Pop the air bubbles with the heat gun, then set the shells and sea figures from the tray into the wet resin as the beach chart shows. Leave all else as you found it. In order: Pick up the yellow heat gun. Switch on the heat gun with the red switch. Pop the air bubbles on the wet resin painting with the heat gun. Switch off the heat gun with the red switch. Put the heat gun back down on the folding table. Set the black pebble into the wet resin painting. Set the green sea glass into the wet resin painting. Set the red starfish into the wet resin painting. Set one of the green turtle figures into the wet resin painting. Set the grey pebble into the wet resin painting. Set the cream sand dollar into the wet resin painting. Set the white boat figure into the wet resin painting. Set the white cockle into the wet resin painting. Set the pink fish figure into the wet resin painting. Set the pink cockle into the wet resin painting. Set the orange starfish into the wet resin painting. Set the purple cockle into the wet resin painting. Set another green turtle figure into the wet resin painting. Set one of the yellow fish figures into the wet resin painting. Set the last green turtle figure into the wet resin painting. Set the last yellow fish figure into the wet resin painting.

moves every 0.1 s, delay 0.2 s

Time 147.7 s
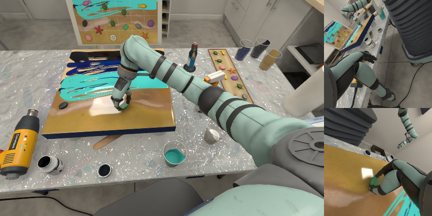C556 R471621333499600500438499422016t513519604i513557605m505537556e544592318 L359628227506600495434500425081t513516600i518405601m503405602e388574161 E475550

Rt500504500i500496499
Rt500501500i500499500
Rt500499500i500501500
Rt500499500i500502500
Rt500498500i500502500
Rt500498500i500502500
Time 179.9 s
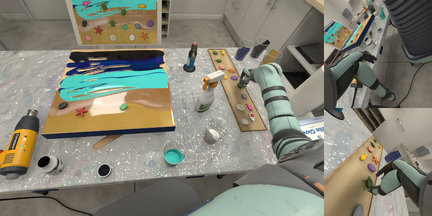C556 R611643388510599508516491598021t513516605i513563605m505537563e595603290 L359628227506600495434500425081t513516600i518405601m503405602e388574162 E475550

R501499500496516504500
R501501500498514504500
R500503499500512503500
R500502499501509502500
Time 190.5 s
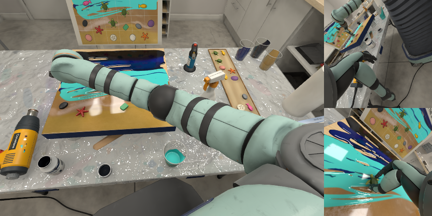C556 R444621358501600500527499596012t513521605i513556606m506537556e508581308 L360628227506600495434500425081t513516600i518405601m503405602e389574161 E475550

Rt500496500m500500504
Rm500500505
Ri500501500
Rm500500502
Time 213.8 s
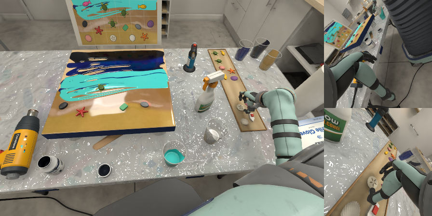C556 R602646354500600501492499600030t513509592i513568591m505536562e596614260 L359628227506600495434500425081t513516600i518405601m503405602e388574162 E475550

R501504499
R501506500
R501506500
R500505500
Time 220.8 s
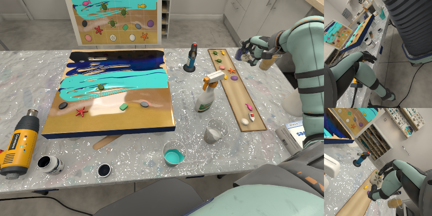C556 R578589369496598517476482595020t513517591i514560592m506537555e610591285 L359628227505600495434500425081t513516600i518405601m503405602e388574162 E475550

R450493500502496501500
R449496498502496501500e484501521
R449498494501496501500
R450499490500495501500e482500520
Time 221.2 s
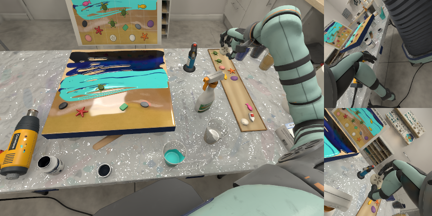C556 R559586370495598519471480594020t513517591i514560592m506537555e607590293 L359628227505600495434500425081t513516600i518405601m503405602e388574162 E475550

R451500487499495501500
R452502484499496501500e479501519
R453502482499496500500
R453503480498496500500e473503518
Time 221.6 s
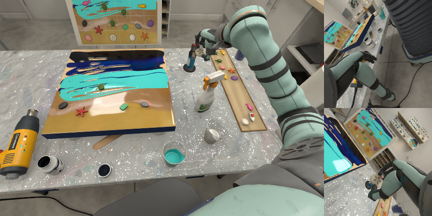C556 R534586365494598519465480592020t513517591i514560592m506537555e597590304 L359628227505600495434500425081t513516600i518405601m503405602e388574162 E475550

R454504478498496500500
R456505476498496500500
R459508473498496500500
R460509471497495499500e468508509
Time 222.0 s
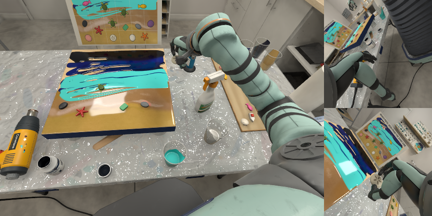C556 R513589356494599516460483590019t513517591i514560592m506537555e585590312 L359628227506600495434500425081t513516600i518405601m503405602e388574162 E475550

R460510470497495499500
R460511470497496499500
R461512472497496499500
R461513473497496499500
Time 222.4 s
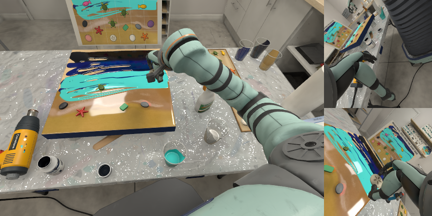C556 R497593344495599512454487588019t513517591i514560592m506537555e574593315 L359628227506600495434500425081t513516600i518405601m503405602e388574162 E475550

R462515474497496499500t500503500i500497500
R503498501500500500500t501500500i500499501m500499508
Rt501503500i500497501
Rt501503500i500496501
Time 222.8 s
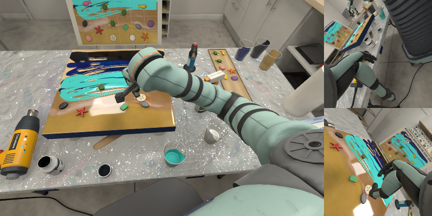C556 R484598336497600509451491586012t514521590i515555591m506537556e561595317 L360628227506600495434500425081t513516600i518405601m503405602e389574162 E475550

Rt500504501
Rt500504500i500495500
Rt500504500i500495500
Ri500495500
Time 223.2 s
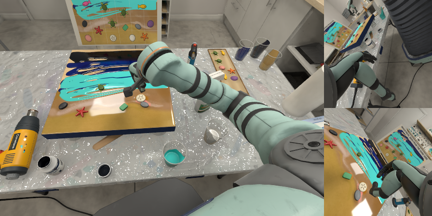C556 R485597337496600509451490587007t514524591i515551592m506536562e562595316 L359628227505600495434500425081t513516600i518405601m503405602e388574162 E475550

Rt500503500i500495500
Rt500503500i501495500
Rt500504500
Rt500499500i499507500
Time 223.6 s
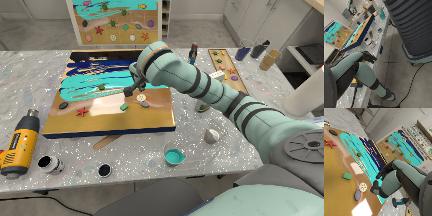C556 R486597337496600509451490587000t514528591i516545592m506536562e562595316 L359628227506600495434500425081t513516600i518405601m503405602e388574162 E475550

R501501500500498500500t500492501i498514500
R501503501500495500500t499486501i497518500
R502505503499491500500t499483500i498518499
R502509504499488499500t497487500i498513499
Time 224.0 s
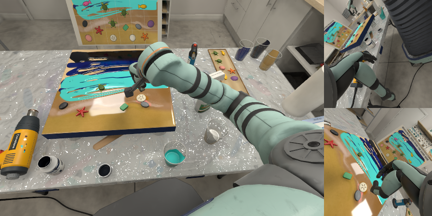C556 R486598338496600509448490585011t514523591i514556592m506536562e564595316 L359628227506600495434500425081t513516600i518405601m503405602e388574162 E475550

R501512504499485499500t499492499
R501513505498484499500i500503500
R502513506498483499500i500501500
R502512506499483499500
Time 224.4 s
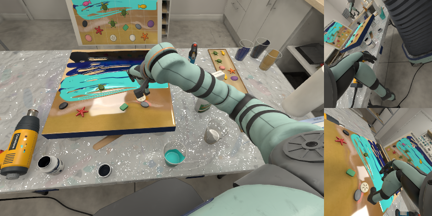C556 R486604340497600506431494572030t513510591i513569591m506536562e569596314 L359628227506600495434500425081t513516600i518405601m503405602e388574162 E475550

R501513506499483499500
R501514506498483499500
R501514505498483499500
R500514505499484499500e498503498
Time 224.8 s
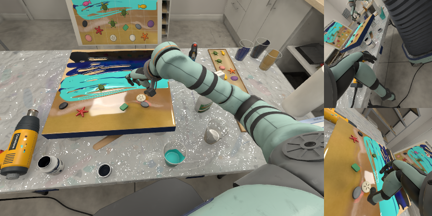C556 R486609342498600503416496554030t513510591i513569591m506536562e572596313 L359628227506600495434500425081t513516600i518405601m503405602e388574162 E475550

R501516504499486499500
R501517501499490499500
R501515500500493500500
R502512500501496500500
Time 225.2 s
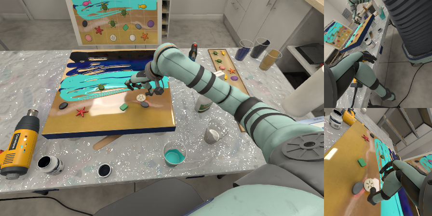C556 R486617344499600500406499533030t513510591i513569591m506536562e572597312 L359628227506600495434500425081t513516600i518405601m503405602e388574162 E475550

R502508499500498500500
R502505499500498500500
hold
hold
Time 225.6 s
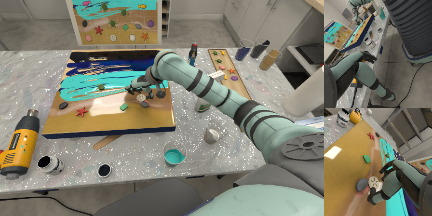C556 R486623344499600500404499527030t513510591i513569591m506536562e572599311 L359628227506600495434500425081t513516600i518405601m503405602e388574162 E475550

hold
R501500500
R501502501
R501504501
R501504500
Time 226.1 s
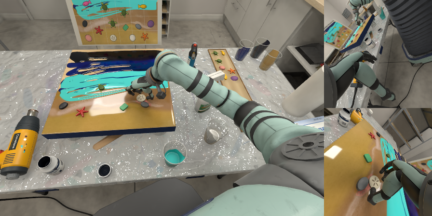C556 R486623345500600501404499527030t513510591i513569591m506536562e572599310 L359628227506600495434500425081t513516600i518405601m503405602e388574162 E475550

R501503500
R501503500
R501502500
R501501499
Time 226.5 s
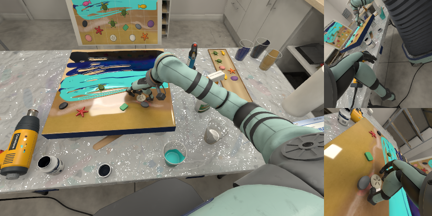C556 R486625345499600501404499527030t513510591i513569591m506536562e572600310 L359628227506600495434500425081t513516600i518405601m503405602e388574162 E475550

R501501499
R502501499
hold
R501500500
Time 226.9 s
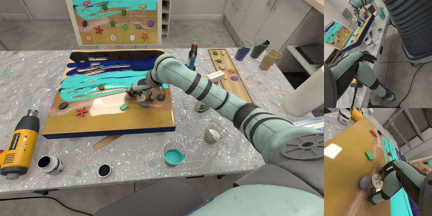C556 R486626345500600501404499527030t513510591i513569591m506536562e572600309 L359628227506600495434500425081t513516600i518405601m503405602e388574162 E475550

R501499500
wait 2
Rt500503500i500497500
Rt501505500i501495500
hold
Rt501505500i501495500
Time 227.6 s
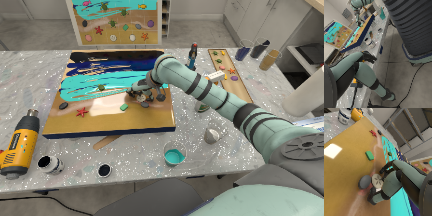C556 R486627345500600501404499527030t513510591i513568591m506536562e572600309 L359628227506600495434500425081t513516600i518405601m503405602e388574162 E475550

Ri500495500
Ri500495500
R501500499t500498500i500499500
Rt499499499i500499499m500500498
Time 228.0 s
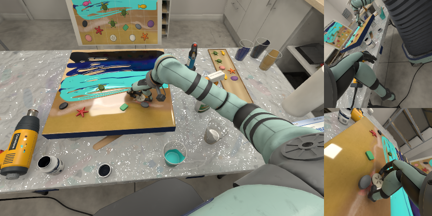C556 R486627345499600501404499527021t514516591i514563591m506536562e572600309 L359628227506600495434500425081t513516600i518405601m503405602e388574162 E475550

Rm500500497
R501499500t500503500i500498500
Rm500500497
hold
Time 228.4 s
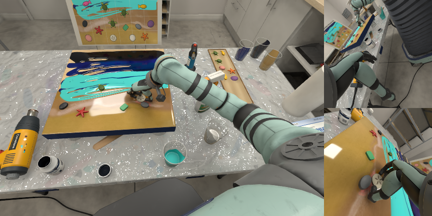C556 R486627345499600501404499527022t513514590i514561591m506537560e572601309 L359628227506600495434500425081t513516600i518405601m503405602e388574162 E475550

Ri500498500
hold
Rt500503499i500497499
R502500500t500502499
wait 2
R501499499
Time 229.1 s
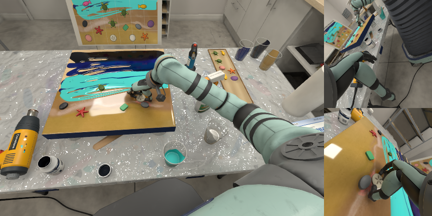C556 R486627345499600501404499527020t513516590i514561591m506537558e572600309 L359628227506600495434500425081t513516600i518405601m503405602e388574162 E475550

R501497499
R501495499
R501493500
R501491500
R501490499
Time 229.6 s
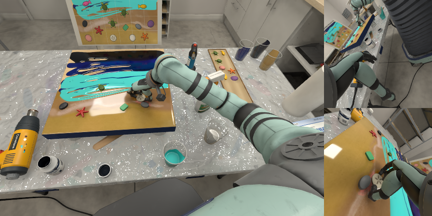C556 R486626345499600501404499527020t513516590i514561591m506537558e572600309 L359628227506600495434500425081t513516600i518405601m503405602e388574162 E475550

R501491499
R501494499
R501496499
hold
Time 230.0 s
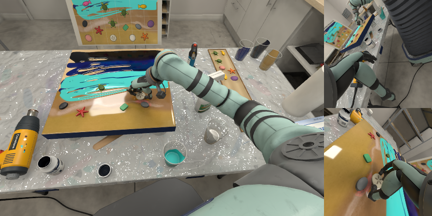C556 R486622345499600501404499527020t513516590i514561591m506537558e572598311 L359628227506600495434500425081t513516600i518405601m503405602e388574162 E475550

R501498500
hold
hold
R498498497
R494496494
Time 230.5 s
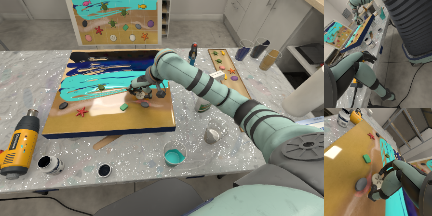C556 R486622345499600501404499527020t513516590i514561591m506537558e572598311 L359628227506600495434500425081t513516600i518405601m503405602e388574162 E475550

R488496490500502500500
R484497487500503500500
R480497483500504500500
R477498480500506500500
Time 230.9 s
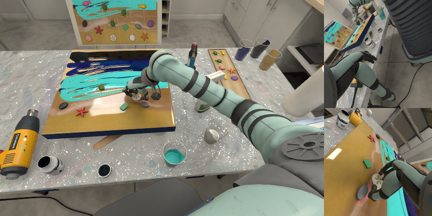C556 R480621341500600501404500529020t513516590i514561591m506537558e568599312 L359628227506600495434500425081t513516600i518405601m503405602e388574162 E475550

R476498479500506501500e476509496
R476498478500506501500
R476498478500507500500
R476498479500507500500
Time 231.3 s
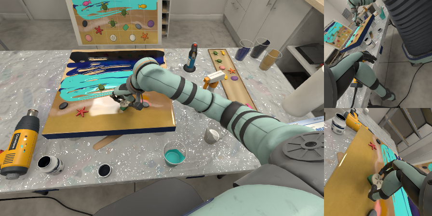C556 R469621332500600500407499538020t513516590i514561591m506537558e559602311 L359628227506600495434500425081t513516600i518405601m503405602e388574162 E475550

R476499479500506501500
R477500480500505501500
R479502482500504500500
R483505484500503500500
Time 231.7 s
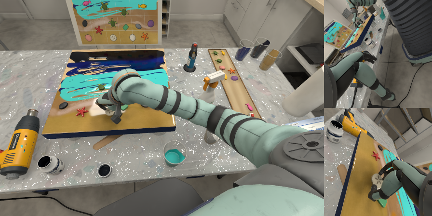C556 R459621324499600500411499546020t513516590i514561591m506537558e550604309 L359628227506600495434500425081t513516600i518405601m503405602e388574162 E475550

R489506489
R493504494
R497502497
hold
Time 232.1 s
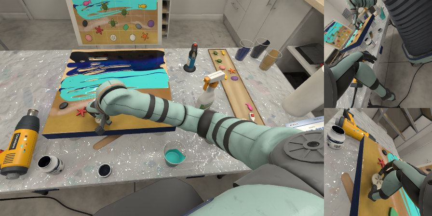C556 R452624318500600500413500549020t513516590i514561591m506537558e543605306 L360628227506600495434500425081t513516600i518405601m503405602e389574162 E475550

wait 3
R502499500
R502500500
R502501501
R502501501
